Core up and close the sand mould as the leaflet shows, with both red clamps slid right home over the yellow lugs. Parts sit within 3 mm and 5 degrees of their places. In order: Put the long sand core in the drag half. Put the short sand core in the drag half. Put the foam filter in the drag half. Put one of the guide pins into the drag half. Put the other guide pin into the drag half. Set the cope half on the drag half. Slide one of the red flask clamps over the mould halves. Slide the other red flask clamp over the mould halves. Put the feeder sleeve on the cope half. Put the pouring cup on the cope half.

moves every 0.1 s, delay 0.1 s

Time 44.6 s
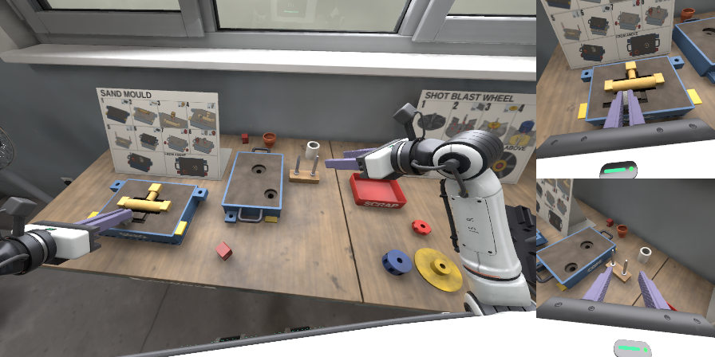C548 R551588347462564567587501549060e604597256 L403610315508564576599500489011e407601198 E494548

L500504500
L500504500
L500503500
hold
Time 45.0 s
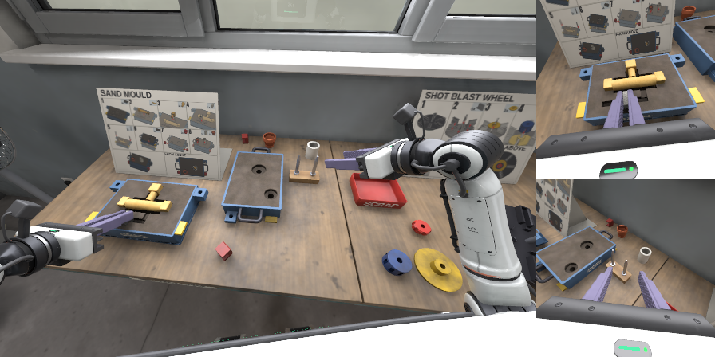C548 R551588347462564567587501549060e604597256 L403611315508564576599500489011e408601197 E494548

hold
L500501499500500500517
hold
hold
hold
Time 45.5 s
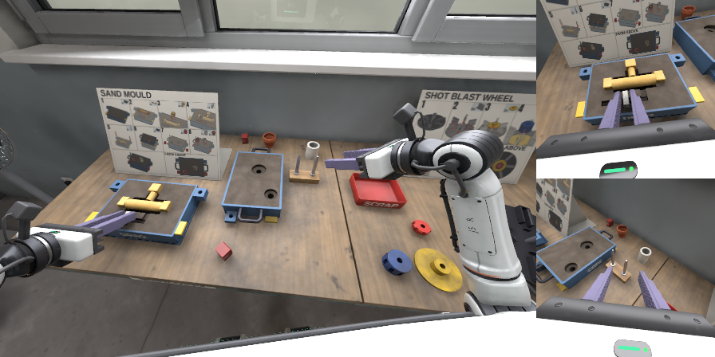C548 R551588347462564567587501549060e604597256 L403612315508564576599500489028e408601197 E494548

L500497499
L500490495
L501482492500501500500
L507474490500503500500
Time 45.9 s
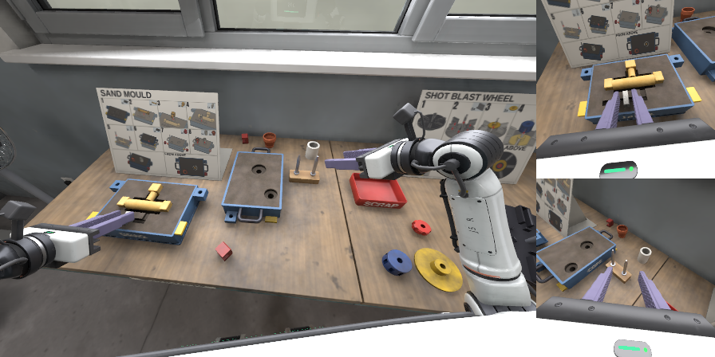C548 R551588347462564567587501549060e604597256 L403609313508564576599500489028e408601196 E494548

L518471493500505500508
L534480506501508500500
L547491519501511499500
L552495524501513499500e493504536
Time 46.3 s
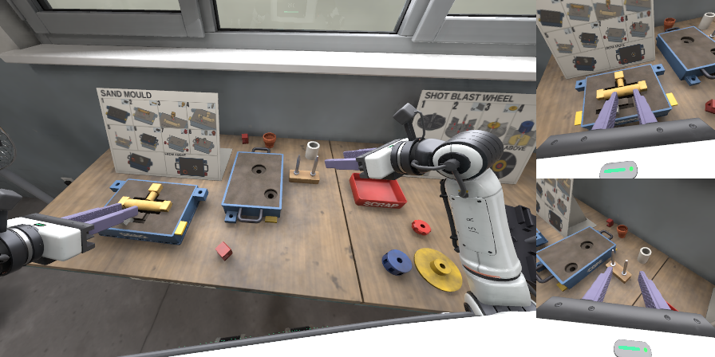C548 R551588347462564567587501549060e604597256 L414599314516564575598500480036e403599199 E494548

L552496524501514499500e496504539
L553496524501514499500e499504541
L553497524501514499500e503503543
L553497524501514499500e507503543
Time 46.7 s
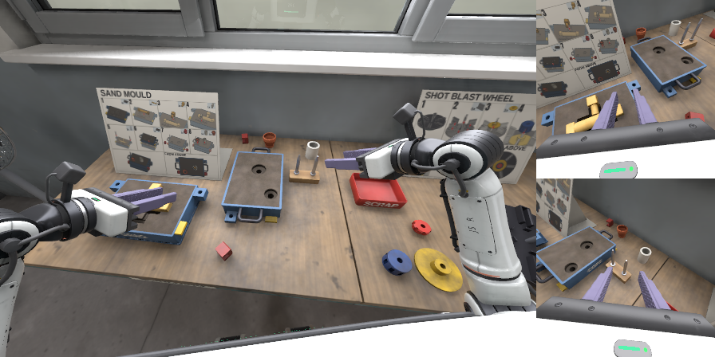C548 R551588347462564567587501549060e604597256 L437597324531563571592500460036e401601216 E494548

L553496524501514499500e511502543
L553496524501513499500e515501543
L553496523501514499500e518500542
L553496523501514499500e521498541
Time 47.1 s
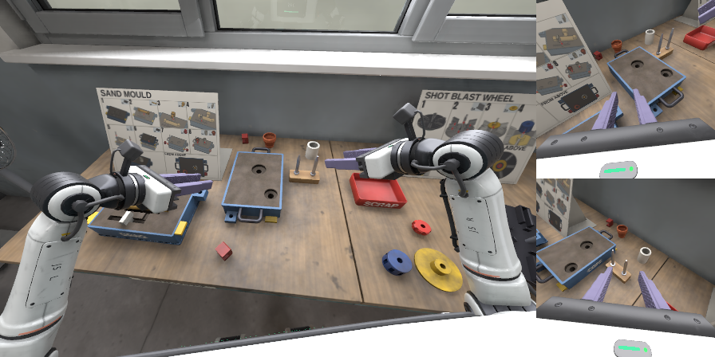C548 R551588347462564567587501549060e604597256 L460596335545562564582500443036e405601235 E494548

L553496523501514499500e523496539
L553496523501514499500e525494538
L553497523501514498500
L553496523501513498500
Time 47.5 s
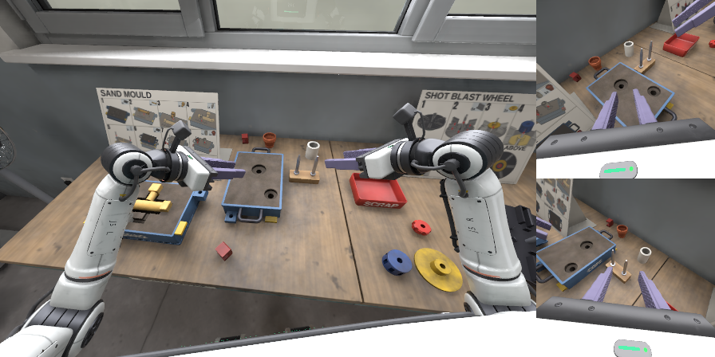C548 R551588347462564567587501549060e604597256 L486594346560561552566499425036e417598257 E494548

L552496523501513499500
L552496523501513499500e532484533
L552498522501513499500e534483530
L550504521501512499500e533483526
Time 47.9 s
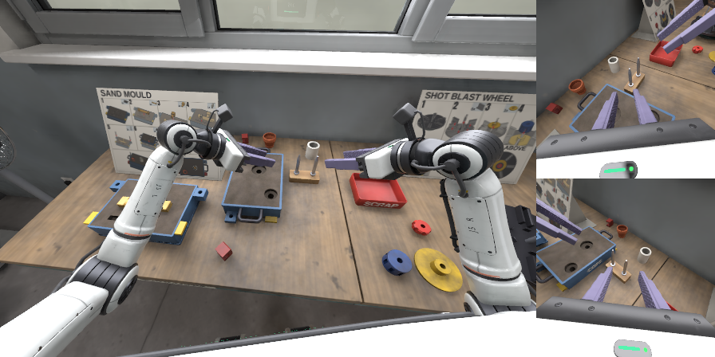C548 R551588347462564567587501549060e604597256 L508593356570560539550499413036e430591272 E494548

L545510519501510499500
L534517515501506499500
L522519510501503499500
L511516505
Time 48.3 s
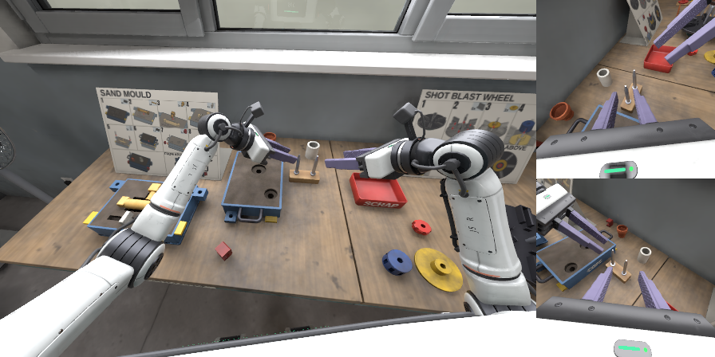C548 R551588347462564567587501549060e604597256 L522598362574560532540499409036e439586278 E494548

L505510502
hold
hold
hold
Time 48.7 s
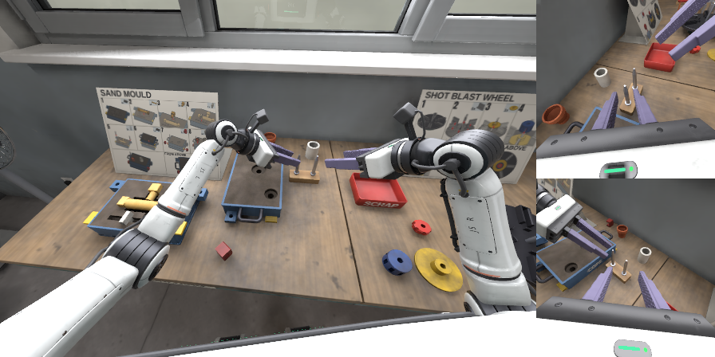C548 R551588347462564567587501549060e604597256 L524602363574559532540500408036e441586278 E494548

L503505501
L507510503
L512516504
L513519505
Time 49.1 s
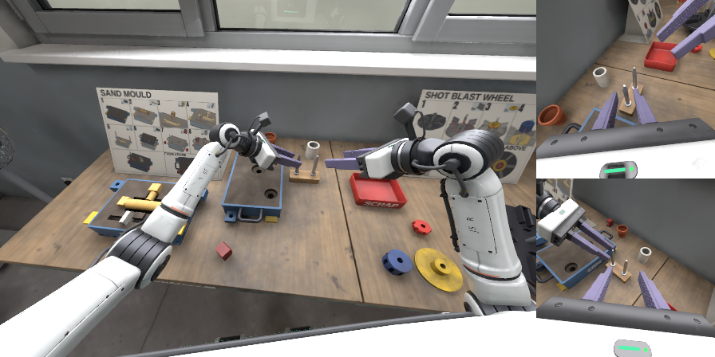C548 R551588347462564567587501549060e604597256 L526605364574559532540500408036e443587278 E494548

L511517504
L508512503
L504508502
L503504501
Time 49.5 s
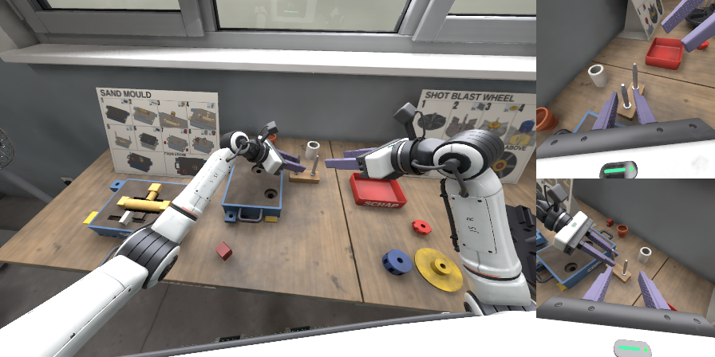C548 R551588347462564567587501549060e604597256 L531612365574559532540500408036e447586278 E494548

L502502501
hold
L499500500
L499500500500500500471
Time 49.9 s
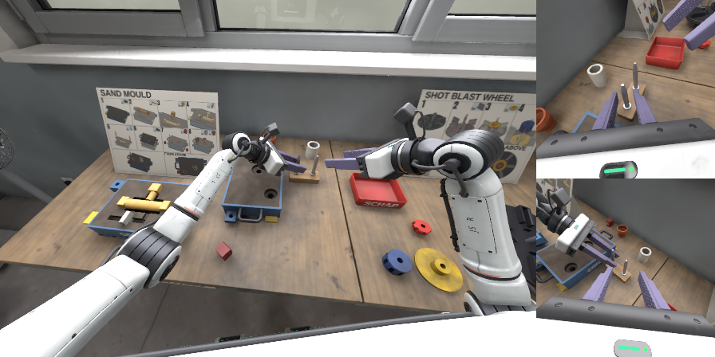C548 R551588347462564567587501549060e604597256 L532612366574559532540500408036e447586278 E494548

hold
L500500500
hold
hold
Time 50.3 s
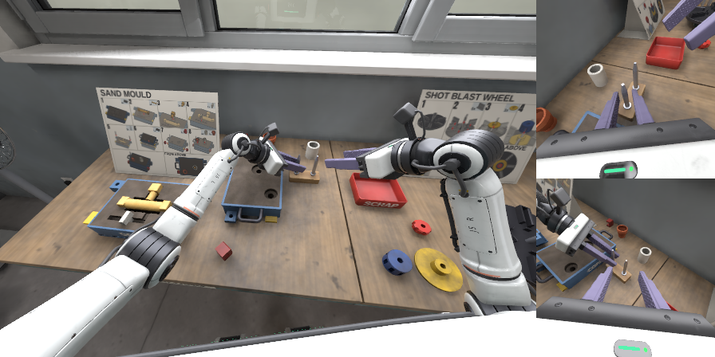C548 R551588347462564567587501549060e604597256 L531612366574559532540500408019e447586278 E494548

hold
hold
L500500500500500500496
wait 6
L500488500
L499475500e500494504
L496463500e498492506
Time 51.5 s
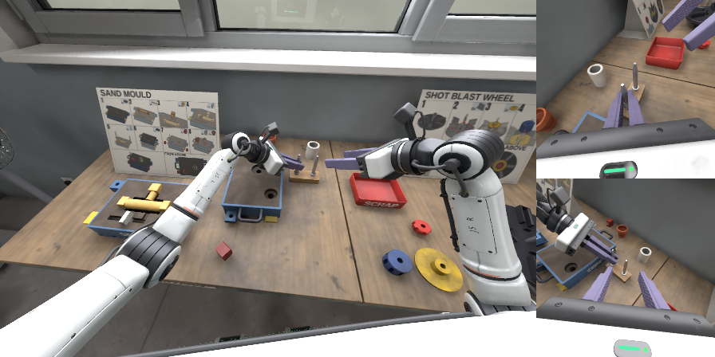C548 R551588347462564567587501549060e604597256 L531611365574559532540500408011e447586278 E494548

L491460499500499500500e493492507
L476469497500497500500e483499501
L461480496500495500500e475507494
L450490495500494500500e469512488
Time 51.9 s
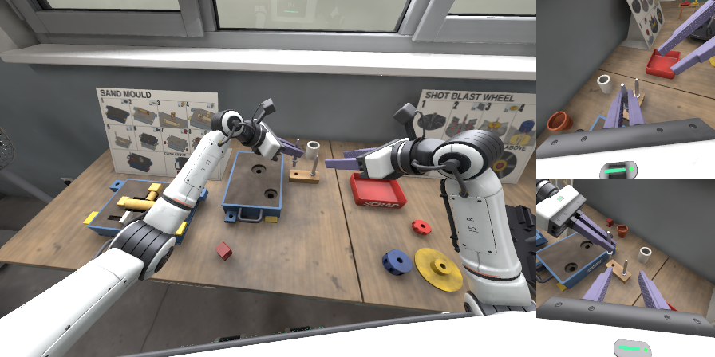C548 R551588347462564567587501549060e604597256 L526595365573559534542500409011e443584280 E494548

L446496494500493500500e467513484
L445499494500493499500e467513482
L444499494500493499500e468511482
L444499494500492500500
